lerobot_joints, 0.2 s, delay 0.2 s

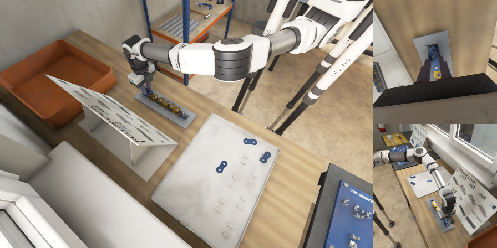R joints 18 96 109 78 80 72 -3, 587 -490 859, -1 -1 -100, -100 0 1, 22. Torso joints 679. Base. Camera 928 -23 1473, -42 -30 -86, -58 81 0
{"j1.pos": 17.7, "j2.pos": 95.5, "j3.pos": 108.9, "j4.pos": 77.6, "j5.pos": 79.5, "j6.pos": 72.5, "j7.pos": -2.7, "grip.pos": 20, "t1.pos": 679.0, "forward.pos": 0.0, "left.pos": 0.0, "turn_left.pos": 0.0}

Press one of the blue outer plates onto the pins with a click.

{"j1.pos": 17.5, "j2.pos": 95.6, "j3.pos": 108.8, "j4.pos": 77.7, "j5.pos": 79.5, "j6.pos": 72.5, "j7.pos": -2.6, "grip.pos": 34, "t1.pos": 679.0, "forward.pos": 0.0, "left.pos": 0.1, "turn_left.pos": 0.0}
